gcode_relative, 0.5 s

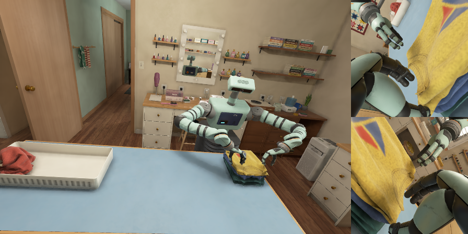R 560 -111 926, 23 16 -96, 3 98 17, 44, tips 12 11 104, 18 68 106, 3 67 105. L 561 93 927, 22 -16 -96, -4 98 -18, 44, tips 12 -11 105, 17 -68 105, 4 -67 105. Base. Camera 1270 -608 1514, -91 12 -41, 9 99 11

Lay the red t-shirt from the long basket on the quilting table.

T1 G91 G1 X-1.8 Y-1.5 Z15.4 A-0.3 B0.9 C-1.4 S44.4
T2 G91 G1 X-2.5 Y2.3 Z14.2 A0.3 B0.8 C1.2 S44.3
